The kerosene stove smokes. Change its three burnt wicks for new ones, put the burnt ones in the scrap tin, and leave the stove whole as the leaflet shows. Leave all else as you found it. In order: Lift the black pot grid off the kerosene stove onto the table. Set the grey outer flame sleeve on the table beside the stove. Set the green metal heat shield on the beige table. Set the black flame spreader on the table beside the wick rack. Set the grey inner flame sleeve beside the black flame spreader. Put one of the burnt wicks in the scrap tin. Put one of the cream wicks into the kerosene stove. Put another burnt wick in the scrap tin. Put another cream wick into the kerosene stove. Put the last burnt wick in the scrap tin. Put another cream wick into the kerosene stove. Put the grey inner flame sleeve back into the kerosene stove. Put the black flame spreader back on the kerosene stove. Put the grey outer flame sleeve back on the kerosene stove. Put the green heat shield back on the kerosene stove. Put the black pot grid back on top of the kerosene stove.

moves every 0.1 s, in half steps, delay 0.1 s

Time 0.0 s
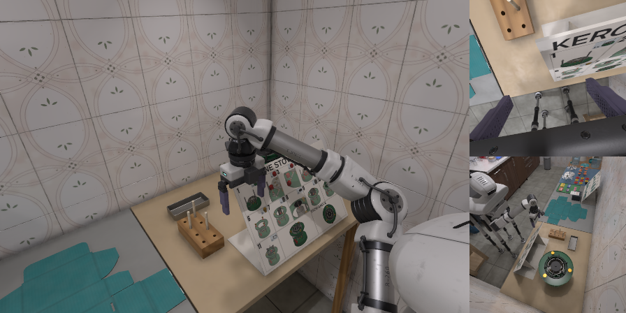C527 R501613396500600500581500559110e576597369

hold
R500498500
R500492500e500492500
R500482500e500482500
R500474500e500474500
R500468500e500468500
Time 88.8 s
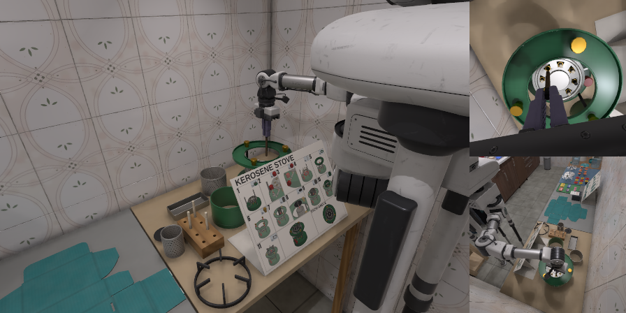C527 R529607508500600500552500415007e592552443

R498428499
R498446499
R500472500
hold
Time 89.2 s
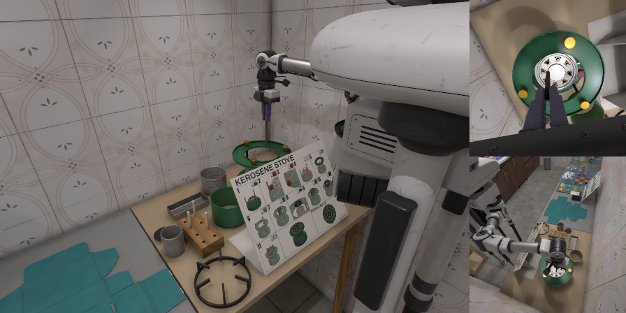C527 R528592507500600500552500415007e590545442

hold
R479500491501500498500
R455500476504498495500
R430498463507498495500
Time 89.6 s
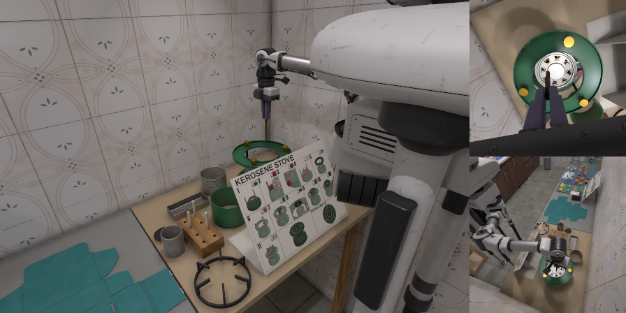C527 R527591506501600500552500414007e589544442

R415498456508498494500
R407500455506498492500
R405502455508498491500
R406502454509498492500
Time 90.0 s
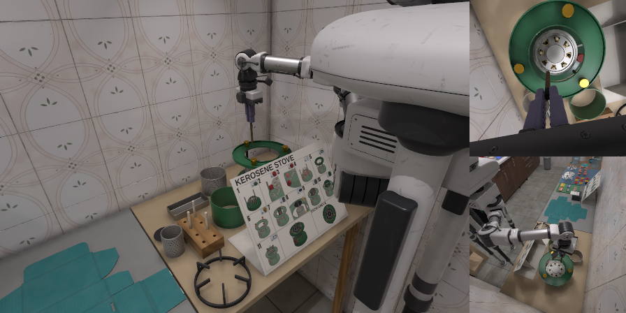C527 R509590498506600505553502415007e580541443

R407502449508498494500
R410502449508496494500
R408504451508496494500
R407512452509498492500
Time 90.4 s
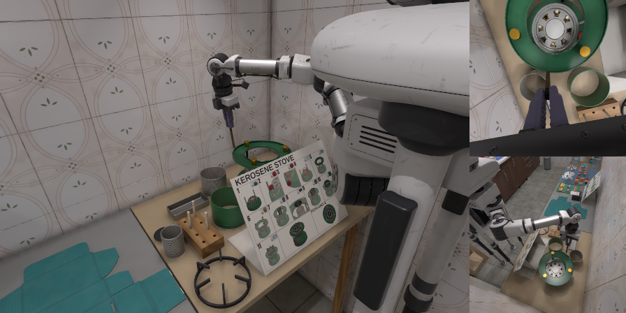C527 R489591487511599512555504417007e565539445

R410522455509498492500
R415536459513498487500
R421550464516498484500
R429562467518496481500
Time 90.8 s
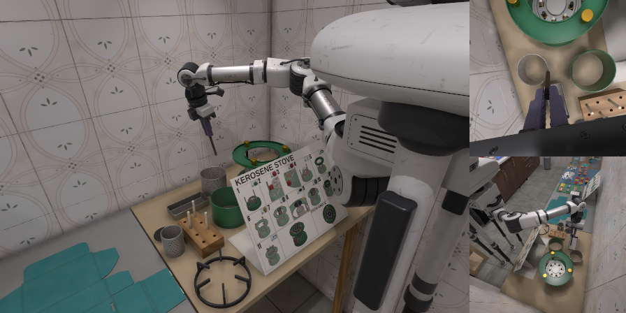C527 R470595478519596519557506418007e546539444

R436570471518496481500
R440574472520498482500
R442578473520498482500
R443580474520498482500
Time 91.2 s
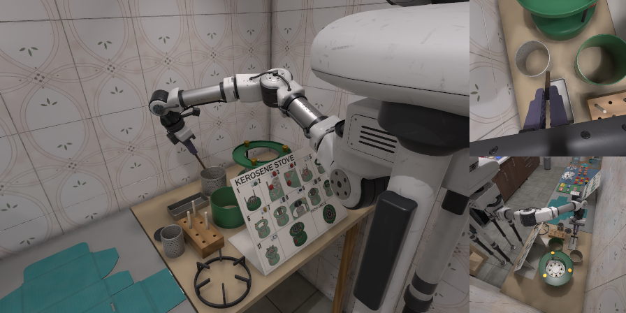C527 R455610471531589532559508420007e526546440

R449580477520498482500
R466576482512498489500
R482568490504498495500
R494554498
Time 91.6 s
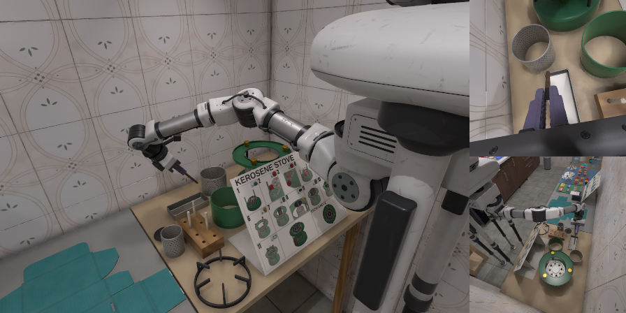C527 R445628466542580543561510422007e508558433

R498540499
R500522500
R500506500
hold
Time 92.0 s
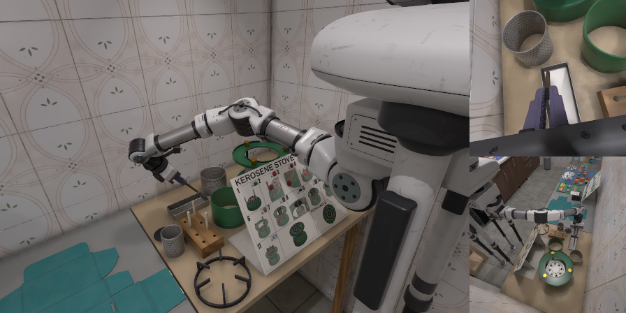C527 R444636466542580543562510422007e506563433

hold
R498508499503500500500
R498518499504500498500
R498526496504500495500
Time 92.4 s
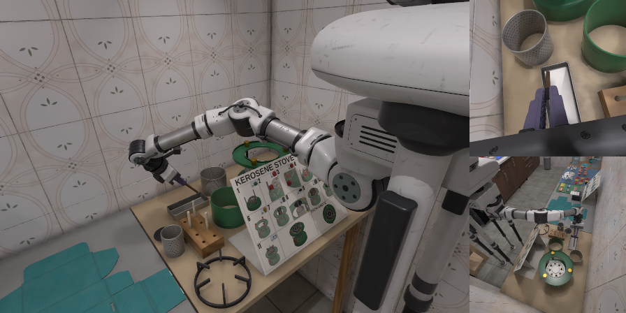C527 R444638466542579545562511422007e506563433

R498530496505500494500
R497534495506500492500
R497532495508500494500
R498528496507500495500
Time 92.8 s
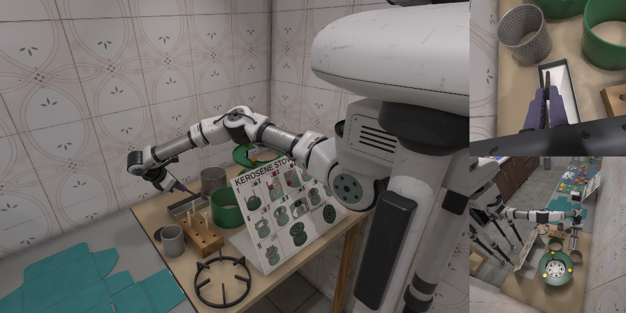C527 R443644465546575547562511422007e502568430

R498520496
R500510497501500498500
R500502500
hold
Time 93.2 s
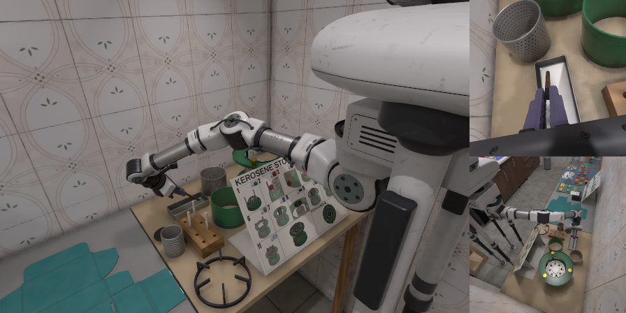C527 R443648464547573549562512423007e499571428

hold
R500500500500500500517
hold
hold
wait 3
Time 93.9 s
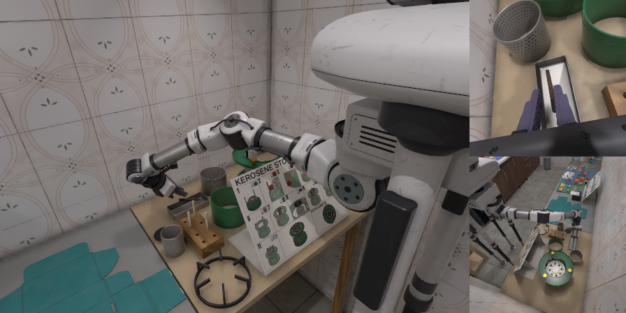C527 R443648464547573549562512423024e499571428

hold
hold
R502488494495500506500
R506474487487502513503
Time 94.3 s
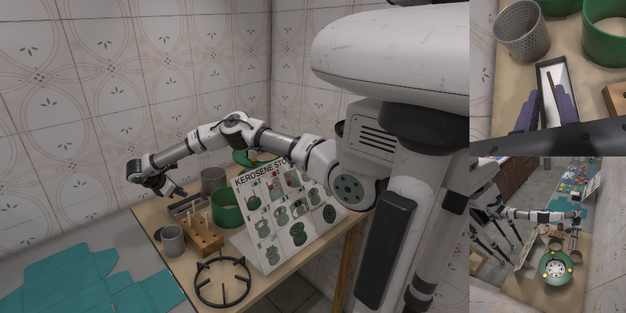C527 R443648464547573549562512423024e499571428

R511460478482502519500
R514456470478504523500
R517456467476504527500
R518458463473504527494
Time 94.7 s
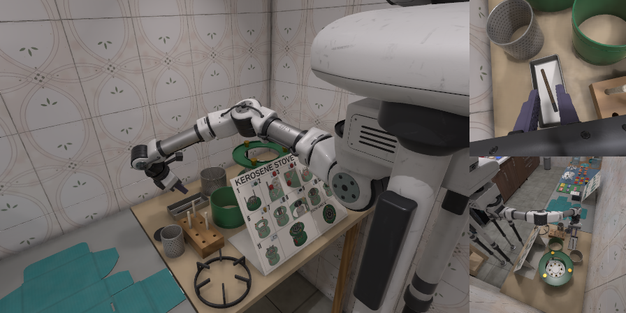C527 R445640460537584539560511421027e509563435

R521464458474504525500
R525470453474504525500
R529476452473504524505
R532480451473506524500
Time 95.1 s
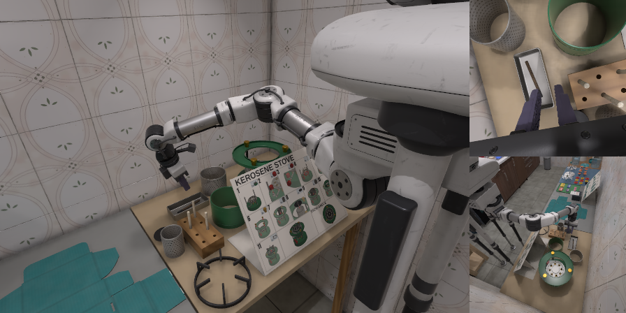C527 R450632451520595522556507418021e526557443

R528488453471506526500
R521498455474504522500
R517518467483502514500
R511532480
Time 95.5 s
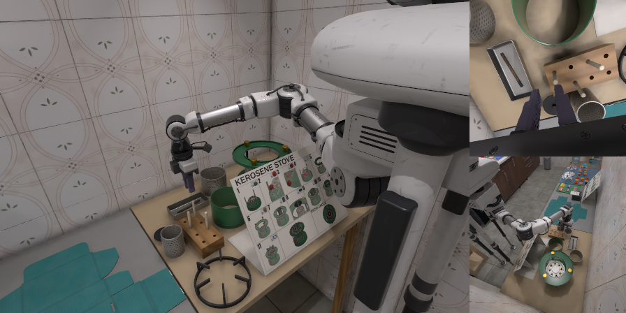C527 R455629441503600503552501415021e543558449

R504536493
R498528499
hold
R500504500
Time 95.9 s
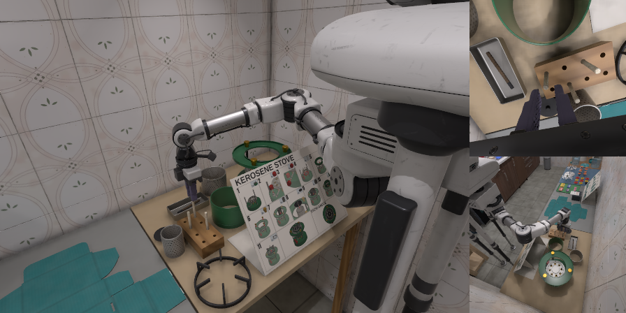C527 R457636438500600500552500415021e545562450

hold
hold
R500508503
R500514503
R500520503
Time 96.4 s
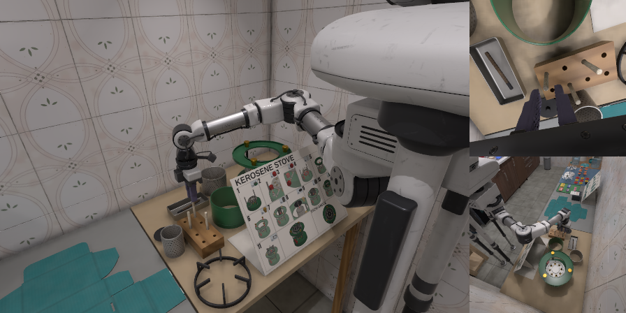C527 R457637438500600500552500415021e545562450

R499522504
R499522504
R500516503
R502508501
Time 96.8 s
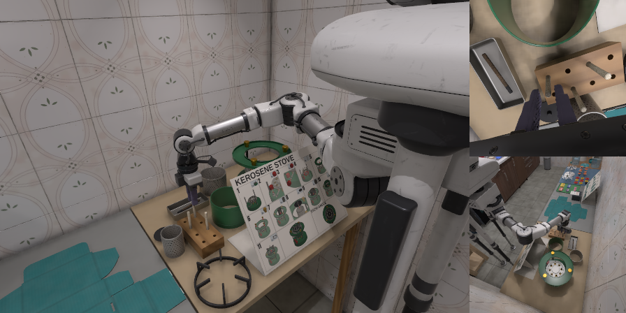C527 R456642439500600500552500415021e544565450

R500502500
hold
hold
R498500499500500500494
hold
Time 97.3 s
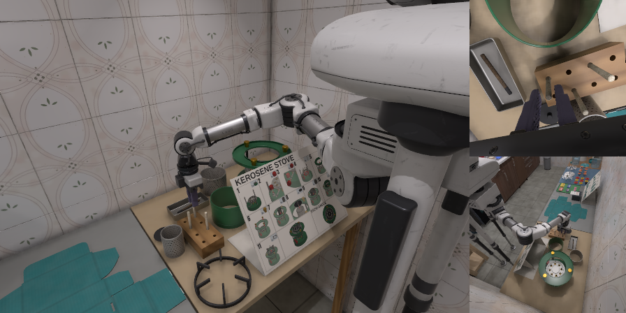C527 R456643439500600500552500415021e544565450

R500500497
R501500498500500500497
R500500500
hold
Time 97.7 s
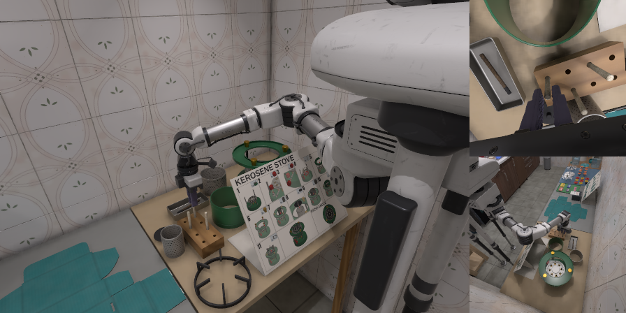C527 R456643439500600500552500415014e544565450

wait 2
R500500500500500500495
hold
R500500500500500500497
hold
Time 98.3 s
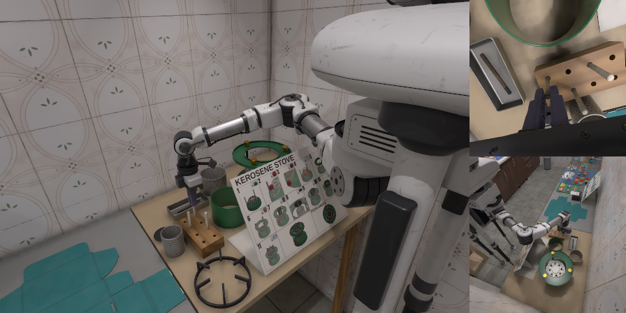C527 R456643439500600500552500415009e544565450

hold
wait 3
R500488500
R501474498
R501458498
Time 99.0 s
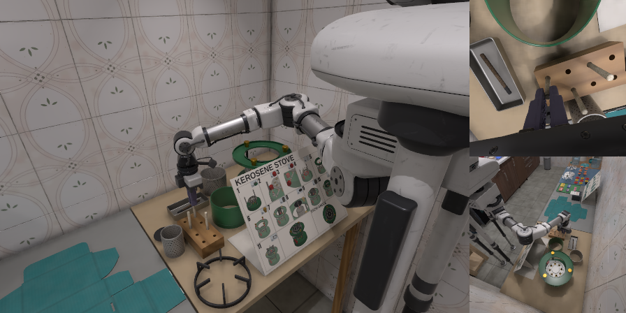C527 R456642439500600500552500415008e544565450

R500448500
R502438504
R506432505
R510418510
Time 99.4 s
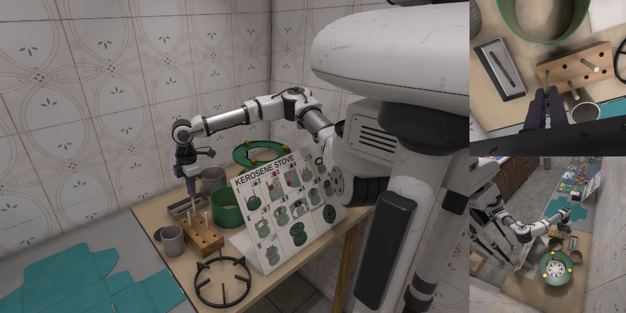C527 R457631439500600500552500415008e546559449

R511408515
R514404517
R519406518
R525412523
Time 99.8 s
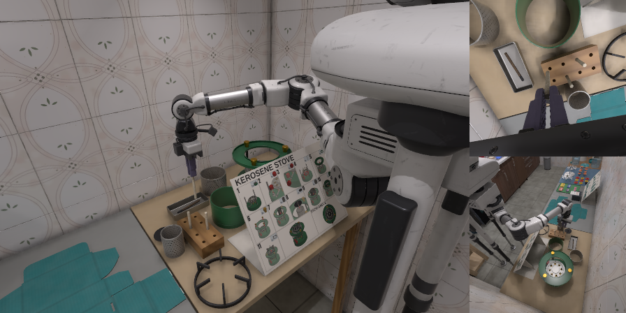C527 R459612442500600500552500415008e549550448

R534420531
R548434542
R560448557
R569470567
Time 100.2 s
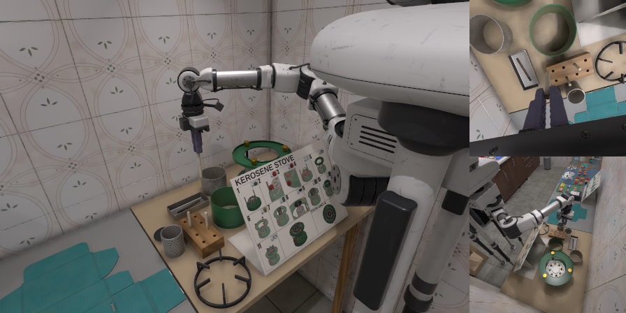C527 R467594448500600500552500415008e557542446

R573488572
R576498575
R577500573
R577500573
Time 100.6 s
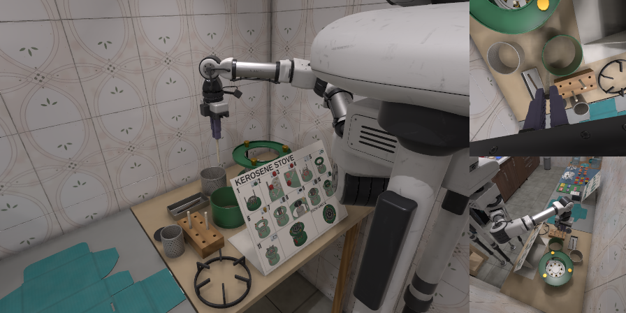C527 R482590464500600500552500415008e570542446

R575500572
R575498572
R578496572
R578496572
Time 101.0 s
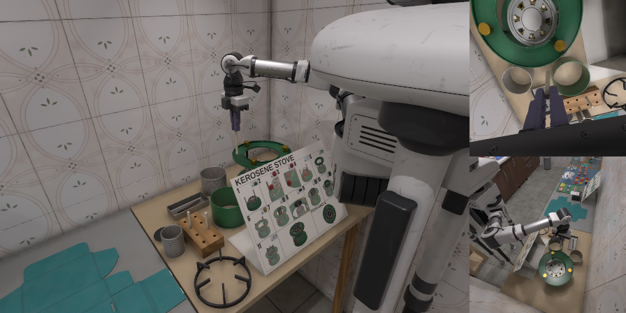C527 R499590479500600500552500415008e581545444

R577496573
R574496574
R574498571
R570510566
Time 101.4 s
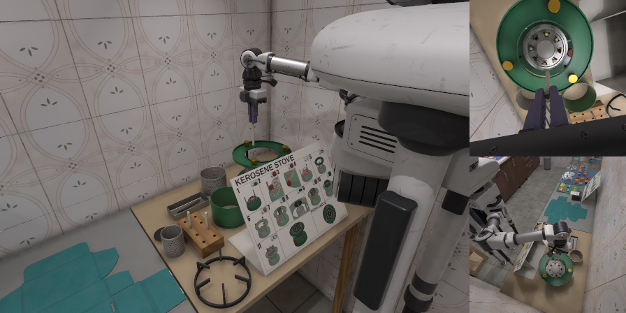C527 R516589495500600500552500415008e588546443

R562526556
R539542537
R517556517
R505562507
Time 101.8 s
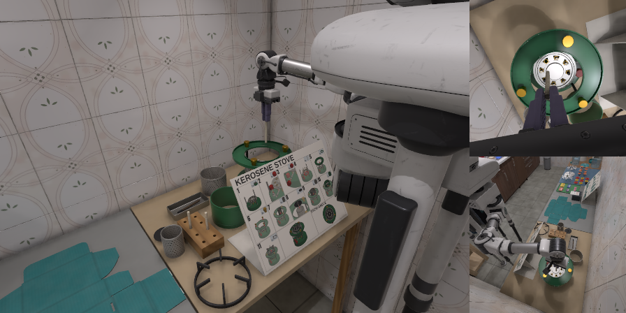C527 R529594507500600499552500415008e591550443

R499562502
R497552500
R497538500
R497520500
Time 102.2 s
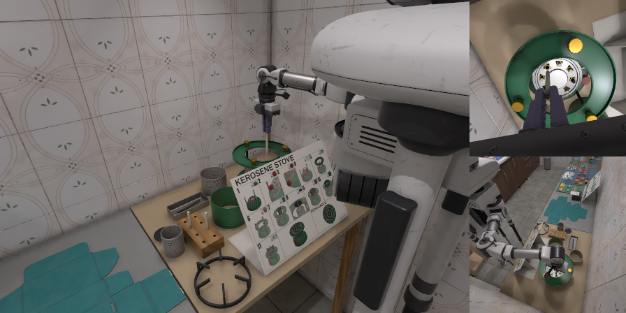C527 R529607508500600500552500415008e593556444

hold
hold
hold
R501508498
R501518498
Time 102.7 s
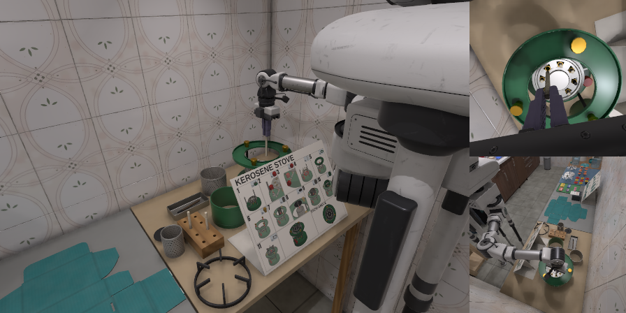C527 R529609508500600500552500415008e593558444

R500528500
R499530502
R497528500
R498522499
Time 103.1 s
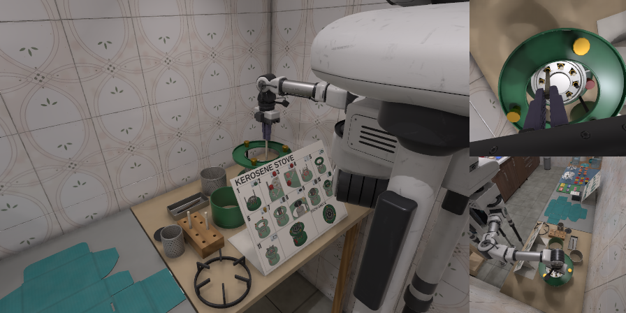C527 R529615508500600500552500415008e593560444

R500514500
hold
R500500500
hold
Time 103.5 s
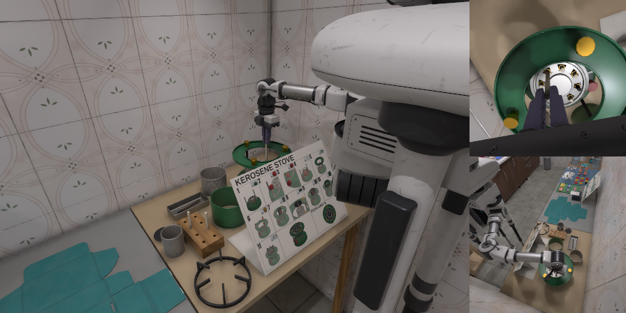C527 R529618507500600500552500415008e593562445

hold
R500502500
R500506500
R500510500
R500514500
R500518500
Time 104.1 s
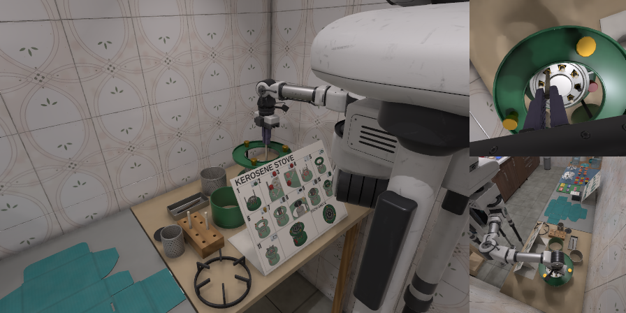C527 R529619507500600500552500415008e594562445

R500522500
R501530498
R503540500
R503542500
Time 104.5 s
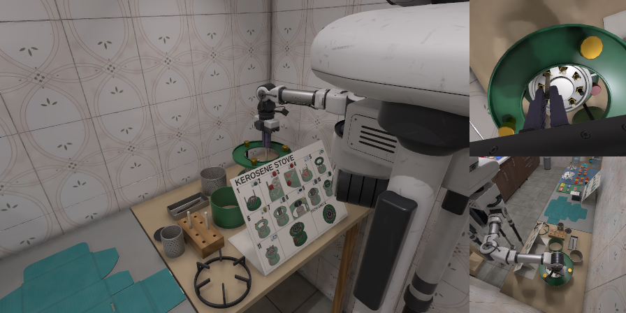C527 R529624507500600500552500415008e594565445

R500540500
R500540500
R500540500
R500538500
